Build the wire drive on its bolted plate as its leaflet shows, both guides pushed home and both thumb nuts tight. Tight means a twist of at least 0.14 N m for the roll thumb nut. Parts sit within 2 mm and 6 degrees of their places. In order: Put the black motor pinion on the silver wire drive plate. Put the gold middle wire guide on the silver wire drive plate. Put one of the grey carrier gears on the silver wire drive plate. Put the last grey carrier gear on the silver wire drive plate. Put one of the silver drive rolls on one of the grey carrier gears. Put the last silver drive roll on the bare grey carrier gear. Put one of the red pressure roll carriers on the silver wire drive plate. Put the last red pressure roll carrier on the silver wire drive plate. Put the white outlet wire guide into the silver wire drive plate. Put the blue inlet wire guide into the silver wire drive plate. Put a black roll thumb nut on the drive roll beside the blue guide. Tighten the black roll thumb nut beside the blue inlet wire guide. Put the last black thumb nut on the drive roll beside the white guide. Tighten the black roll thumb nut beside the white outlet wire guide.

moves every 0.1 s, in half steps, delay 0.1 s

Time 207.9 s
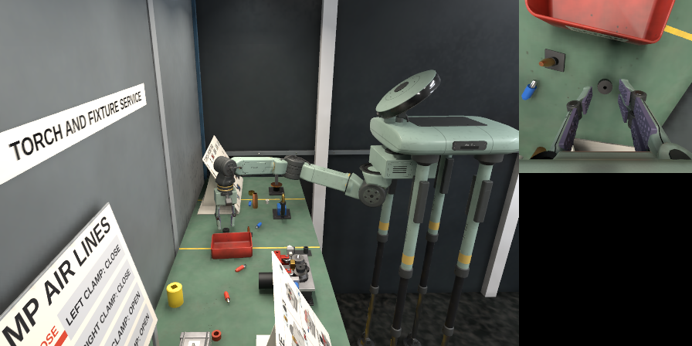C521 R466678565498600500403498474044e538638617

R500516500
R500508500
hold
hold
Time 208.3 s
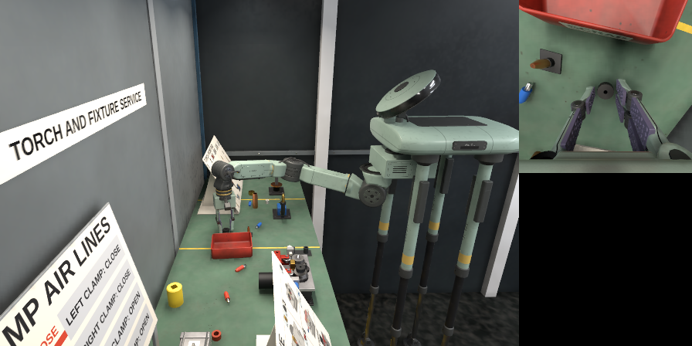C521 R466682565500600500403500474031e537640616

hold
hold
hold
R500498500
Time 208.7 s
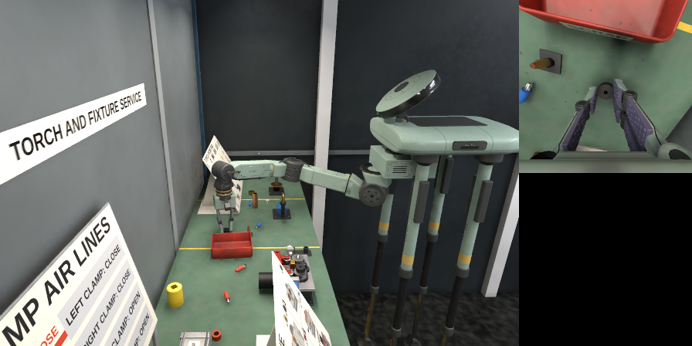C521 R466682565500600500403500474025e537640616

R500488500
R500476500
R500470500
R500472500
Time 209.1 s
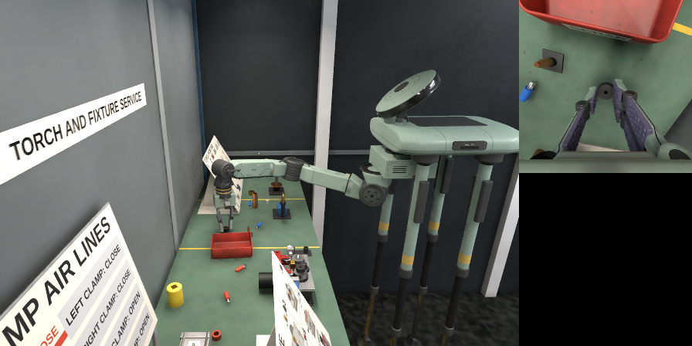C521 R466680565500600500403500474025e537638616

R500484500
hold
hold
R509484489499486506500
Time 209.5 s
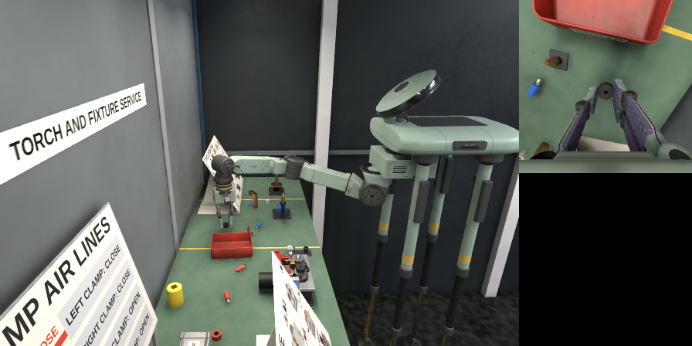C521 R466676565500600500403500474025e537636615

R519468476499472512500
R534456460498458518500
R544456445498448520500
R554458431501440522500e510490519
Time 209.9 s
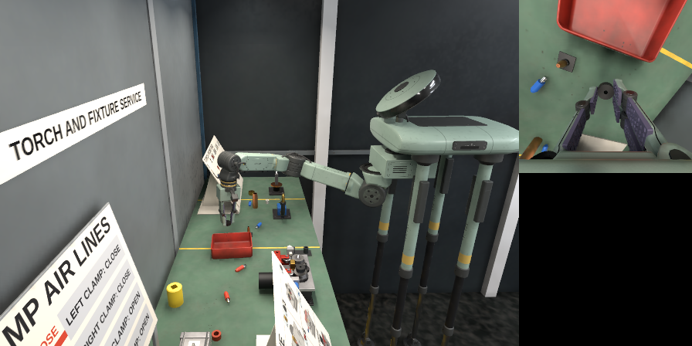C521 R470670560492600499410492457025e539634619

R558460427503438522500e505494507
R560462425503438522500e504490504
R563464420504436520500
R565466420506436517500
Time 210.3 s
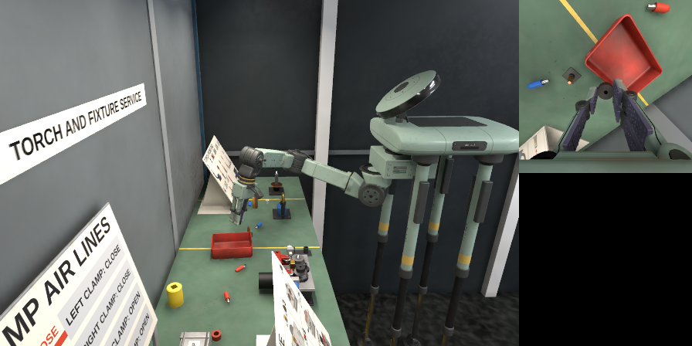C521 R480662546478597494436481425025e541631621

R563468420508438515500
R561472422509440511500
R567472418511438507500
R567474420514438500500
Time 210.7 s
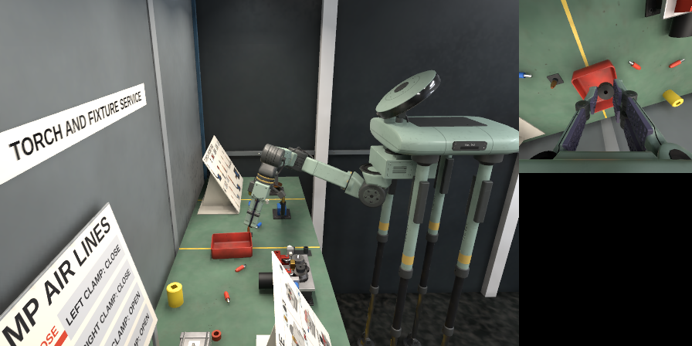C521 R496654527469594486486481403025e540627616

R565476422518438496500
R565480422517438494500
R567482420519438492500
R569484419521438489500
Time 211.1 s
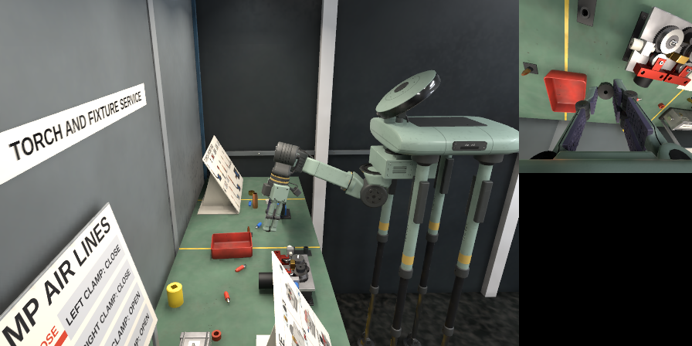C521 R510649509478596485532492406025e538623601

R567490422519438488500
R562502426519440488500
R555512435517446488500
R539526455513458488500
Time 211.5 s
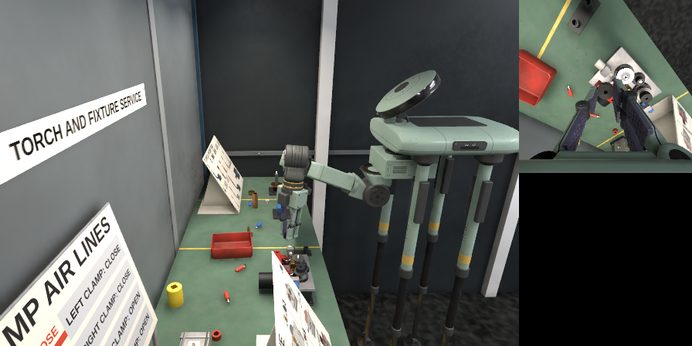C521 R524647492493599493572500430025e539621579

R522536477509470491500
R507534493505484495500
R502526498
R500514500
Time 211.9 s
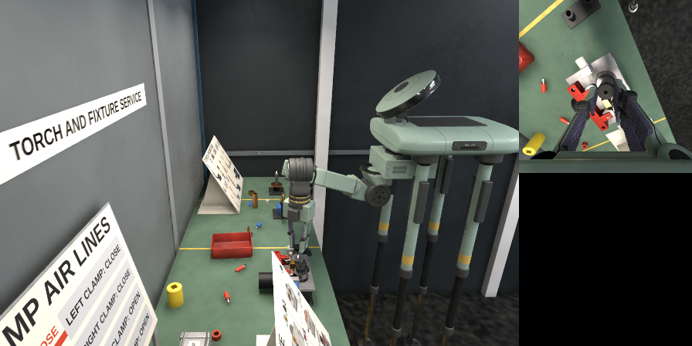C521 R530654485500600500586500450025e539625569

hold
hold
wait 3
R500500498
R500506498
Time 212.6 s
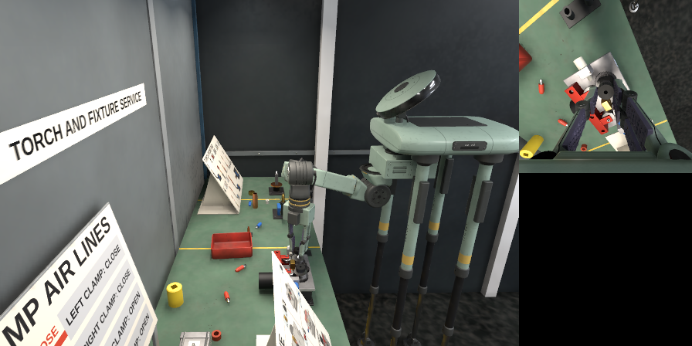C521 R530655485500600500586500450025e539626570

R500512500
R498514500
R498512500
R500508500
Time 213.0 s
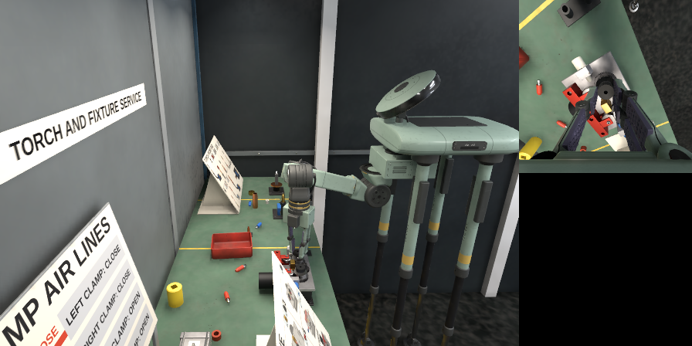C521 R530658485500600500586500450025e539627570

hold
hold
R498504500500542500500e507476509
R498504500500588500500
R498504500500606500500
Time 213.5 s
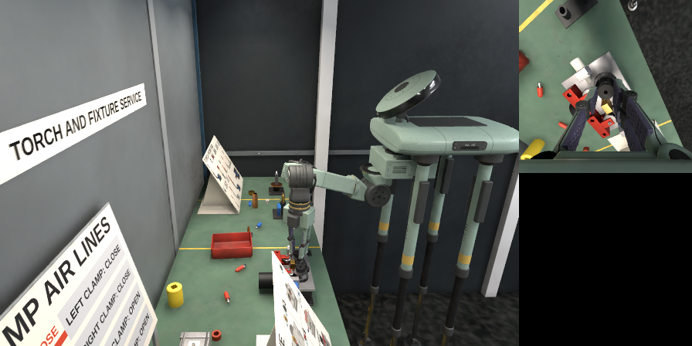C521 R530658485500600500580500440025e539625571

R498504500500608500500
R498504500500606500500
R498504500500608500500e503490506
R498504500500608500500
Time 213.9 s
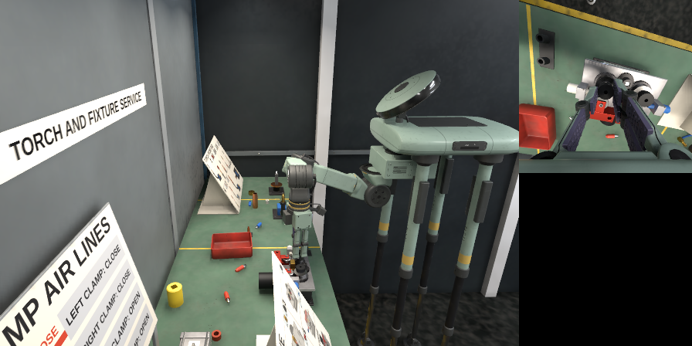C521 R530658486500600500514500401025e541620572

R498504500500606500500
R498504500500608502500
R498504500500608502500
R498506500498606500500e505488505
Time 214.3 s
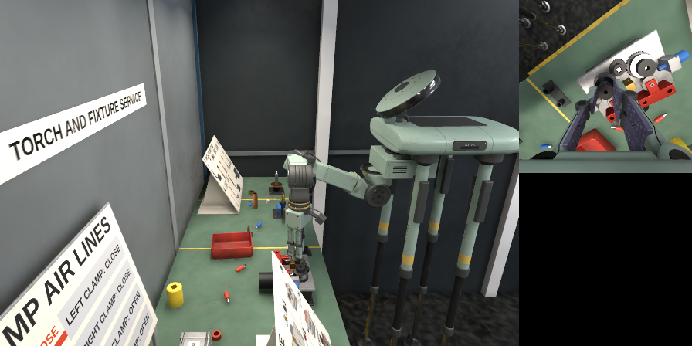C521 R530658486500600500447500415025e542617573

R498506498498606500500e500498504
R498506498500608500500e496508498
R498506498500608502500
R496506498500608502500e498504500
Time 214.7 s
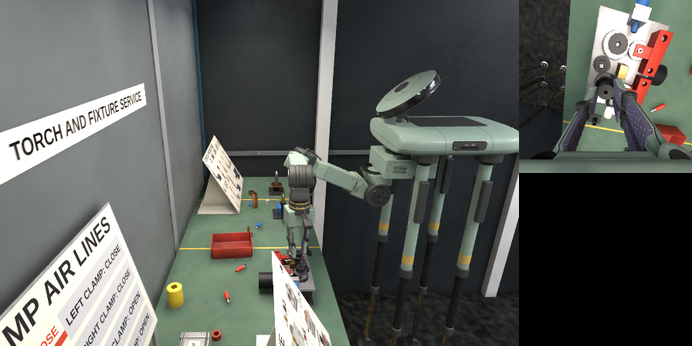C521 R531658486500600500401500487025e542616573

R496506498500606500500e496508498
R496506498500606500500
R496506498500608502500e500502500
R496506500500608502500
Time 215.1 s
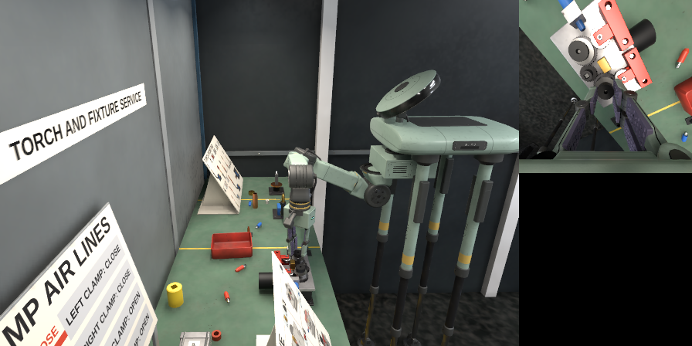C521 R531658486500600500421500561025e543615573

R496506500500608500500e500500500
R496506500500606500500e496508498
R496506500500606500500
R496506500500608500500e498502498
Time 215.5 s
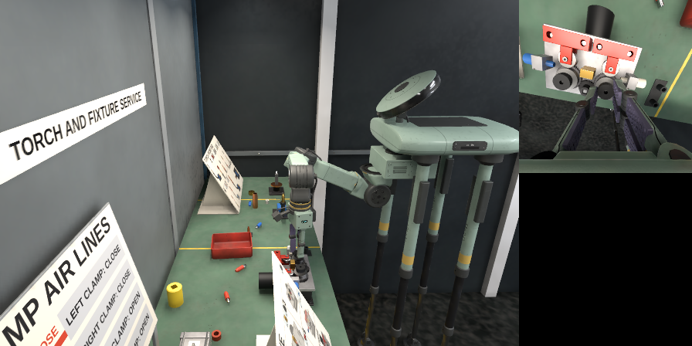C521 R531658485500600500489500599025e542616573

R496506500500606500500e496508498
R496506500500606500500
R496506500500604500500
R496506500502606500500
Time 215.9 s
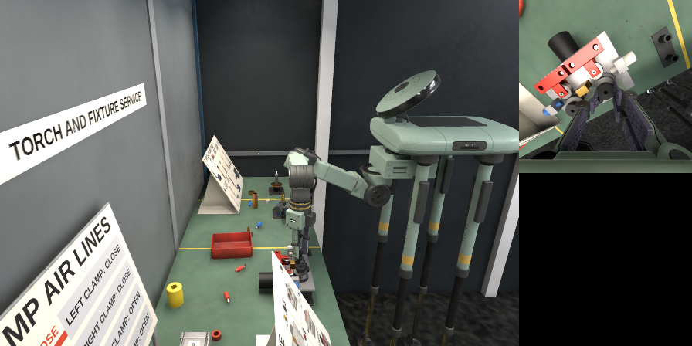C521 R531658485500600499563501578025e543615573

R496506500502602500500
R496506502500564500500
hold
hold
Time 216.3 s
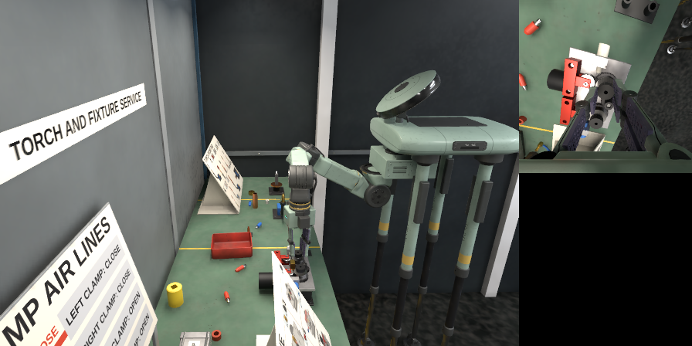C521 R531658485500600499597500523025e545610574

R498506500
R498506500502500500515
R498506500502500500507
R498504500500490500500
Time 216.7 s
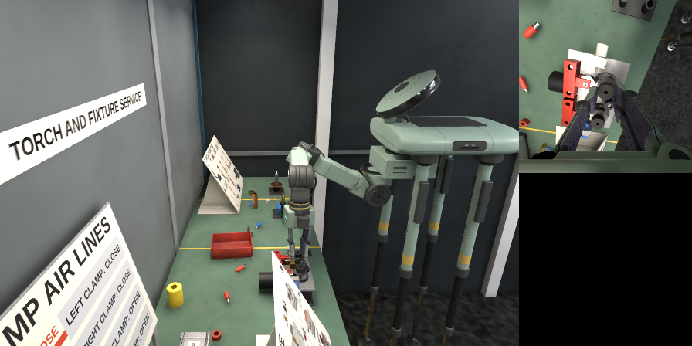C521 R530658485500600500598500522026e545610573

R500498500500452502500
R502498502500412500500
R502500500500394500500
R500500500500392500500e486528498
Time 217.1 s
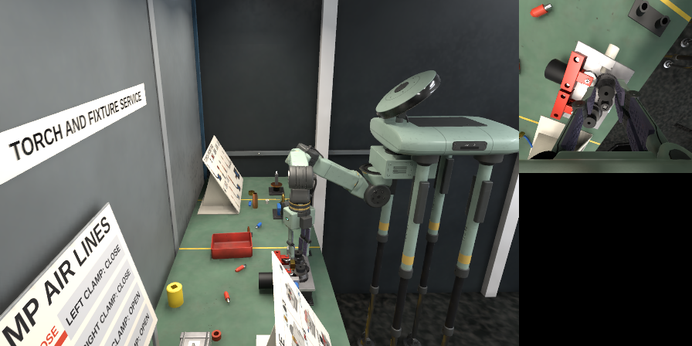C521 R530659485500600500584500554032e544613573

R500500500500390500500
R500500500500390500500
R500500502500390500500
R500500502500388500500
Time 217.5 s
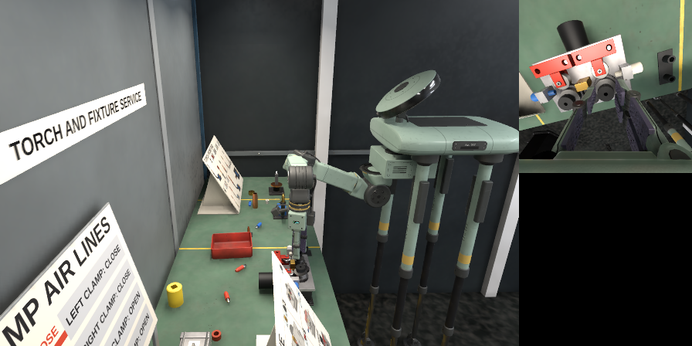C521 R530659485500600500519500598032e541618573

R500500502500390500500
R500500500500392500500
R500500500500390502500
R500500500500392502500
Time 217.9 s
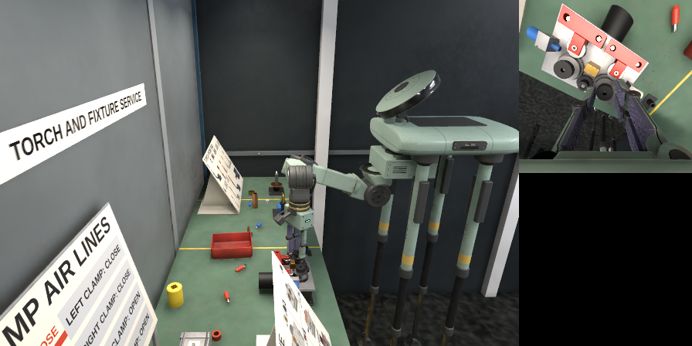C521 R530658486500600500440500580032e540622572

R500500500500390500500
R498500500502390500500
R498500500502392500500e502498498
R500500500500390500500
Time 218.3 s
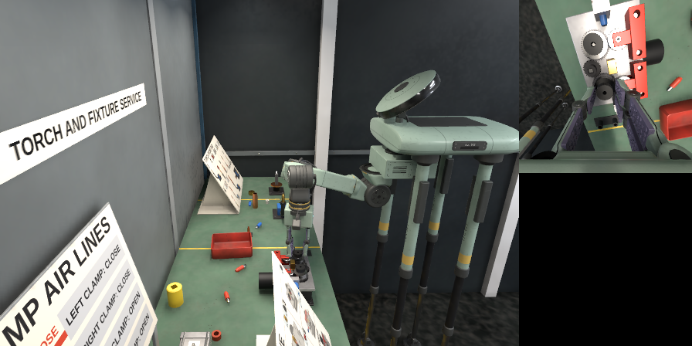C521 R530658486500600500401500511032e539626571

R500498500500390500500
R498500500500390500500e500498502
R498500498500392500500e502492502
R500500500500392500500
